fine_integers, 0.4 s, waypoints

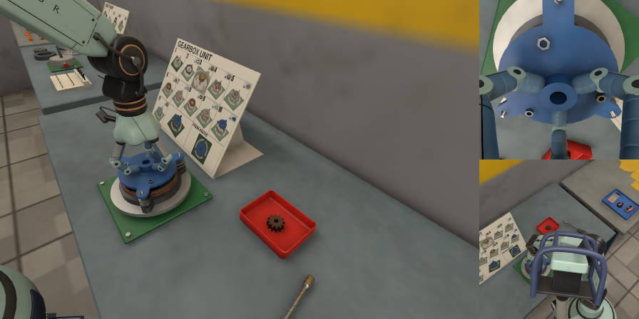R 300 201 85, 0 0 -100, 94 34 0, 31, tips 0 -25 131, 20 11 132, -20 12 132. Base. Camera 350 -281 465, 28 73 -62, 94 -33 3
29999,20120,8533,-18103,-25672,-2,3126,0,-2524,13147,1980,1149,13188,-1964,1151,13165,0,0,0

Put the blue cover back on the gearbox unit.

30001,20124,8435,-18100,-25664,37,4665,0,-3316,13256,2777,1609,13203,-2708,1621,13179,1,-1,0
